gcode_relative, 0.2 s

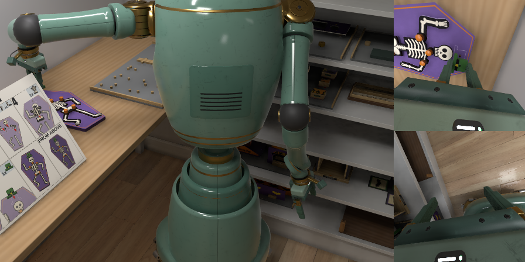R -29 -339 468, 0 -29 -96, -84 52 -16, 110. L 226 642 844, 0 0 -100, 64 77 0, 31. Base. Camera -1276 98 1648, 83 -2 -56, -3 -100 0

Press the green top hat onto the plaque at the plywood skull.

T2 G91 G1 X-4.7 Y3.0 Z-7.1 A-0.2 B-0.3 C3.0 S0.0
